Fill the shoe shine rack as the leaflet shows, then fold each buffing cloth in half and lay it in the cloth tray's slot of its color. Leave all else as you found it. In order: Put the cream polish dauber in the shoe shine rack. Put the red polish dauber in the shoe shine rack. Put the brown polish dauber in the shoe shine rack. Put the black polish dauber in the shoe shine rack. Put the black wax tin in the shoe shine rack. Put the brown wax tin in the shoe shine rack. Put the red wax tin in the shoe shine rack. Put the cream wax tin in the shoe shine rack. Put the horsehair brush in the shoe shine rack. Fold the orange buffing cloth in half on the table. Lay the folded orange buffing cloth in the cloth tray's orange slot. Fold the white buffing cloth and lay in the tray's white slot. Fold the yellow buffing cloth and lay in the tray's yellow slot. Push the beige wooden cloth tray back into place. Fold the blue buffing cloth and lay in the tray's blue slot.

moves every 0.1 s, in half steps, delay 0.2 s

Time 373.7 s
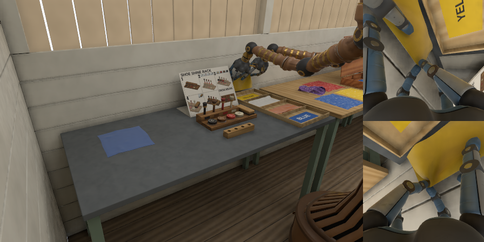C525 R642624735468580551445441559000t500503675i623500675m501522675r377500675e755576646 L601624705475588541572545447000t500496677i628500672m499476675r465500679e679577591

R501500497 L499498498
R499504498 L497502499
R497508499 L498506501
R497512499 L498510501
R497516499 L497512499
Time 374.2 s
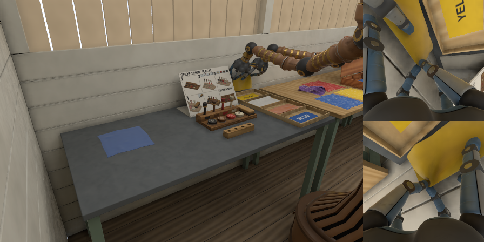C525 R642626736469580551445441559000t500503675i623500675m501522675r377500675e754576646 L601625705475588541572545447000t500496677i628500672m499476675r465500679e678576591

R498518497 L499516498
R502518492 L500516496
R506516490 L502516492
R509510488500500500500 L507512487
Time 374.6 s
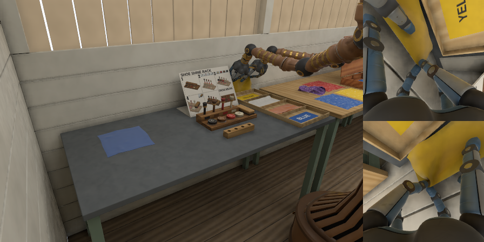C525 R642630736469580551445441559000t500503675i623500675m501522675r377500675e753578645 L600628706475588541572545447000t500496677i628500672m499476675r465500679e677577590

R511506482496500497500 L509508483499500498500
R513504479493498495500 L511504482496500497500
R512500480491498491500 L510502481493500495500
R513500482488498491500 L510504481491500496500
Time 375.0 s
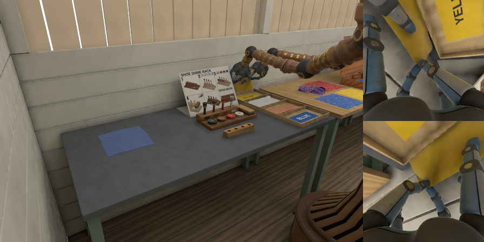C525 R644632733469581550444442560000t500503675i623500675m501522675r377500675e755580644 L602631704476588541572544447000t500496677i628500672m499476675r465500679e679580589

R510498481488496491500 L508504482491500496500
R510500481488496491500 L510502481492500493500
R513498482488498491500 L510500481492500493500
R513500482488496491500 L509502483493500495500
